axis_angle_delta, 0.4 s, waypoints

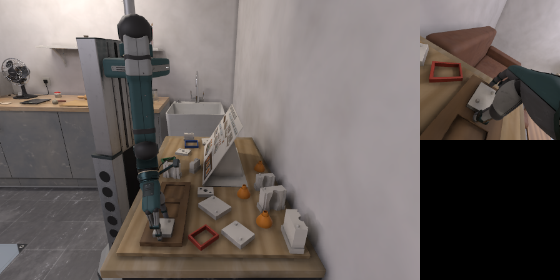R 373 -468 47, 25 4 -97, 22 -97 2, 51, tips 15 2 124, 15 92 126, 6 44 73. Base. Camera 626 -952 528, -21 91 -36, 97 24 2

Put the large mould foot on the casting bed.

position: 0.0 0.0 0.1; rotation: -0.39 0.60 -0.70 0.1; gripper: 5.0; thumb: 0.0 -0.1 0.0; index: 0.0 -0.1 0.0; middle: 0.0 0.0 0.0
base: 0.0 0.0 0.0
